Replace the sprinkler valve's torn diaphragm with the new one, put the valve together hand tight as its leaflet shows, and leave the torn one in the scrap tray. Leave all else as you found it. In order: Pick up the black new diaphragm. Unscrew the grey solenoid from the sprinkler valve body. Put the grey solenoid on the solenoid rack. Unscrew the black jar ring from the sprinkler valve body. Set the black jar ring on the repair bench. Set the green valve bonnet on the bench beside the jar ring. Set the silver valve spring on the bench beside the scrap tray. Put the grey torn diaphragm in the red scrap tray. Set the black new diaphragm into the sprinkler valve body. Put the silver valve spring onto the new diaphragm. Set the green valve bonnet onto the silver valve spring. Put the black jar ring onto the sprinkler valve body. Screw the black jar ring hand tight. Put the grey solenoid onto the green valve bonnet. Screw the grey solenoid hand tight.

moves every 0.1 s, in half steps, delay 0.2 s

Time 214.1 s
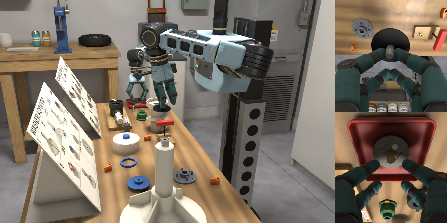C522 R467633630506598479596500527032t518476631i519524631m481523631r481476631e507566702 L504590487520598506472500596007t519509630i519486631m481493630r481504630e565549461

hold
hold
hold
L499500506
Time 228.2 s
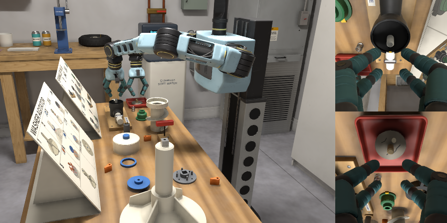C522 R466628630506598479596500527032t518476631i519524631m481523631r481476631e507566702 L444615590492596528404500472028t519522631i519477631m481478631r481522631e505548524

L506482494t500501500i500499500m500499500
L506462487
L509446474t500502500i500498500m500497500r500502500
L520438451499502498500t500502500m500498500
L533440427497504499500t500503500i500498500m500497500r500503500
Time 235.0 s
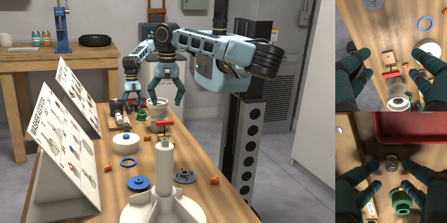C522 R463640606506598480596500527032t518476631i519524631m481523631r481476631e488571687 L503590493500600500400500497059t519538631i519462631m481462631r481538631e572548461

hold
Rt500506500i500495500m500496500r500505500
hold
Rt500506500i500495500m500496500
Rt500506500i500495500m500496500r500505500
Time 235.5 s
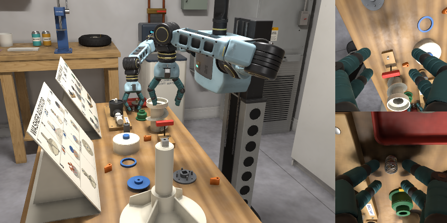C522 R463641606506598480596500527027t518478631i519522631m481522631r481478631e488571687 L503590493500600500400500497059t519538631i519462631m481462631r481538631e572548461

Rt500506500i500495500m500496500r500505500
Rt500506500i500495500m500496500r500505500
Rt500501499i500500499m500496500r500505500
Rt500500499i500500499m500496500r500505500
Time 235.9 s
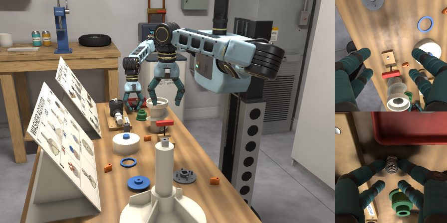C522 R463640606506598480596500527016t518485632i519517631m481517631r481484631e488571687 L503590493500600500400500497059t519538631i519462631m481462631r481538631e572548461

Rm500496500r500505500
Rm500496500r500505500
Rm500496500r500505500
Rm500496500r500505500
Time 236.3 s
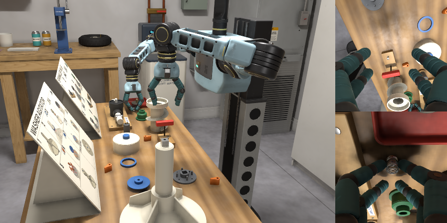C522 R463641606506598480596500527016t518485631i519518631m481513631r481489631e488571687 L503590493500600500400500497059t519538631i519462631m481462631r481538631e572548461

Rm500496500r500504500
Rm500496500r500503500
Rm500496500
Rm500499500
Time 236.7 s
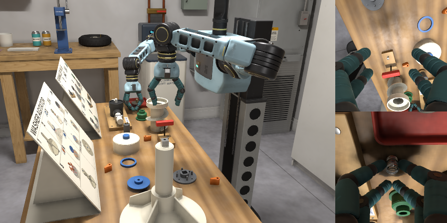C522 R463641606506598480596500527016t518485631i519518631m481508631r481494631e488571687 L503590493500600500400500497059t519538631i519462631m481462631r481538631e572548461

Rt500504499i500494498m500494497r500507497
Rt500508497i500488496m500489494r500512494
Rt500509497i500485495m500486493r500515492
Rt500508497
Rt500509497
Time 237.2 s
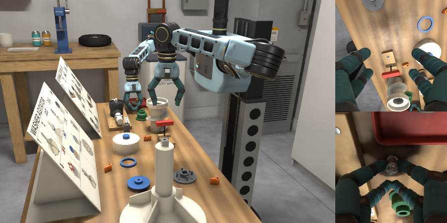C522 R463641606506598480596500527013t518487630i519516630m481507630r481495631e488571687 L503590493500600500400500497059t519538631i519462631m481462631r481538631e572548461

R501496502
R501490502
R502480499
R502468499
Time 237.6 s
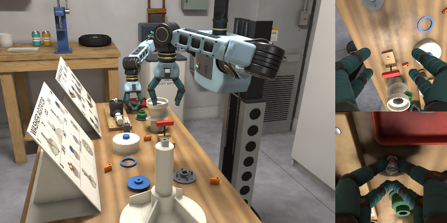C522 R463640606506598480596500527013t518487630i519516631m481507630r481496631e488571687 L503590493500600500400500497059t519538631i519462631m481462631r481538631e572548461

R501454497e497480499
R499440496 Le501494502
R495432489
R489428483 L503498501
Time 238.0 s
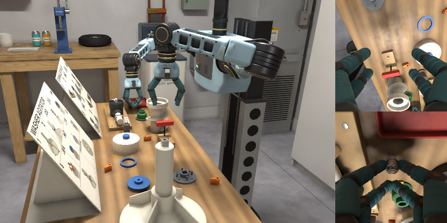C522 R463633606506598479596500527013t518487630i519516631m481507630r481496631e488568687 L503590493500600500400500497059t519538631i519462631m481462631r481538631e572549461

R484428477
R481430472
R478436464
R474446455
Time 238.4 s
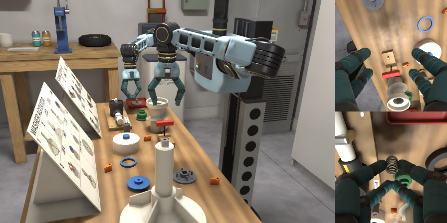C522 R461621602506598480596500527012t518487630i519516631m481507630r481496631e485564684 L504590493500600500400500497059t519538631i519462631m481462631r481538631e572548461

R470458448
R467466443
R466476441
R464486440
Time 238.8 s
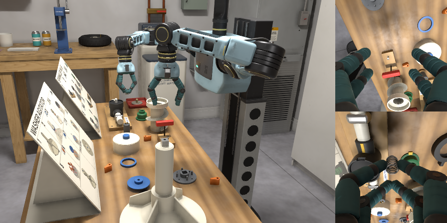C522 R455613594506598480596499527012t518487630i519516631m481507630r481496631e480562676 L504590492500600500400500497059t519538631i519462631m481462631r481538631e572548461

R465496444
R468506452
R474510465
R483512478
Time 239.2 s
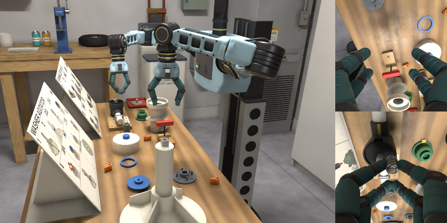C522 R449612584507598480596499527012t518487630i519516631m481507630r481496631e475561665 L504590492500600500400500497059t519538631i519462631m481462631r481538631e572548461

R491508489
hold
hold
hold
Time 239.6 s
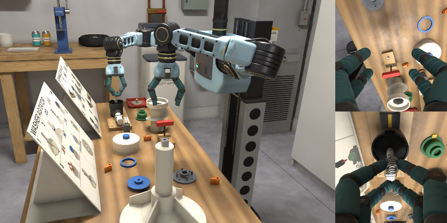C522 R447613581506598480596499527012t518487630i519516631m481507630r481496631e474562662 L504590492500600500400500497059t519538631i519462631m481462631r481538631e572548461

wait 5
R501500504
R499502506
R497504507
R498504504
R498506504
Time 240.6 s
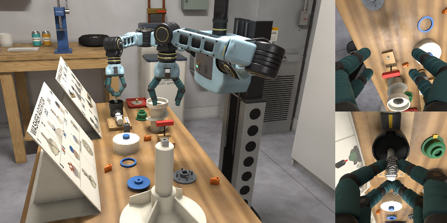C522 R446614581506598480596500527012t518487630i519516631m481507630r481496631e474562662 L504590492500600500400500497059t519538631i519462631m481462631r481538631e572548461

R499506503
R501508502
R502508503
R504508502
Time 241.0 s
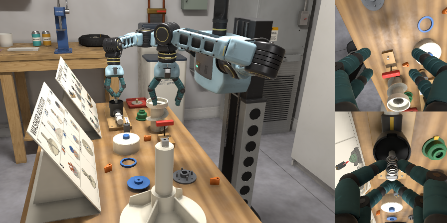C522 R446615582506598480596500527012t518487630i519516631m481507630r481496631e474563662 L504590492500600500400500497059t519538631i519462631m481462631r481538631e572548461

R501508502
R503510501
R501510502
R501510502
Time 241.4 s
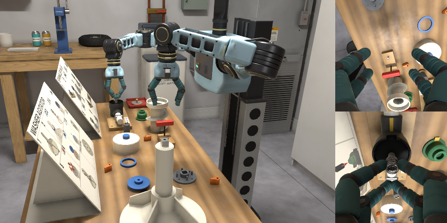C522 R446616582506598480596500527012t518487630i519516631m481507630r481496631e474563662 L504590492500600500400500497059t519538631i519462631m481462631r481538631e572548461

R501510502
R501510502
R501508502
R501508502
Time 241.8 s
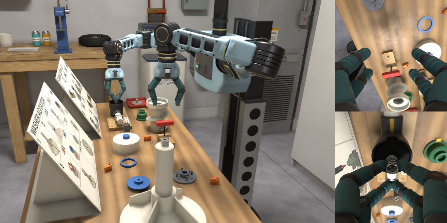C522 R446618582506598480596500527012t518487630i519516631m481507630r481496631e474564662 L504590492500600500400500497059t519538631i519462631m481462631r481538631e572548461

R501506502
R502506503
R502504503t500507497i500485494
R501504502
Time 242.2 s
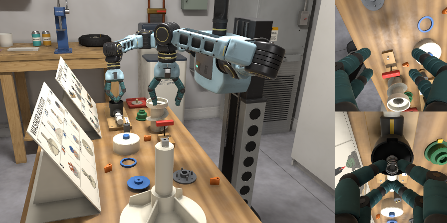C522 R446620582506598480596500527012t518487630i519516631m481507630r481496631e474565662 L504590492500600500400500497059t519538631i519462631m481462631r481538631e572548461

hold
hold
hold
Rt500504499i500493498m500493497r500507497
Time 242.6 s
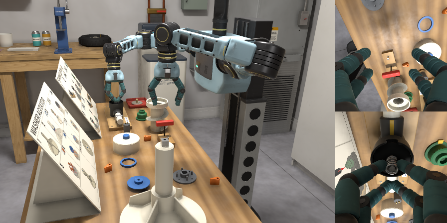C522 R446620582506598480596500527012t518487630i519516631m481507630r481496631e474565662 L504590492500600500400500497059t519538631i519462631m481462631r481538631e572548461

Rt500500501i500501500m500499500r500499500
Rt500498500i500502500m500502500r500498500
Rt500496500i500504500m500504500r500496500
Rt500492500i500508500m500512500r500487500
Rm500512500r500486500
Rt500497500i500502500
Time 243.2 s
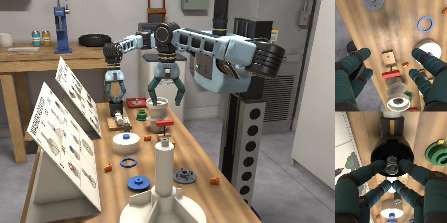C522 R446621582506598480596500527022t518482631i519520631m481511631r481490631e474565662 L503590492500600500400500497059t519538631i519462631m481462631r481538631e572548461

Ri500498500
Rt500498500i500500501m500505500r500495500
Rt500497500i500501500r500496500
R503498501
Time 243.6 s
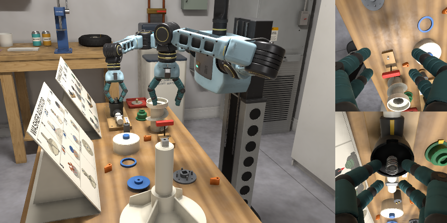C522 R446621582506598480596500527028t518479631i519523631m481521631r481479631e474565662 L504590492500600500400500497059t519538631i519462631m481462631r481538631e572548461

hold
R504494502
R502488503
R502474503
R503458501
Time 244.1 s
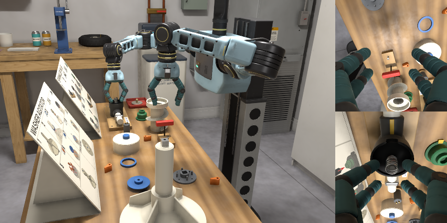C522 R446620582506598480596500527032t518476631i519524631m481524631r481476631e474565663 L504590492500600500400500497059t519538631i519462631m481462631r481538631e572548461

R504456499
R503468501
hold
hold
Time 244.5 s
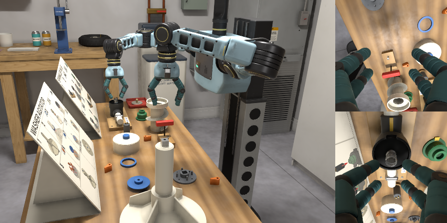C522 R446614582506598479596500527032t518476631i519524631m481524631r481476631e474562663 L504590492500600500400500497059t519538631i519462631m481462631r481538631e572548461

hold
R508496502
R517494503
R532492508503500501500
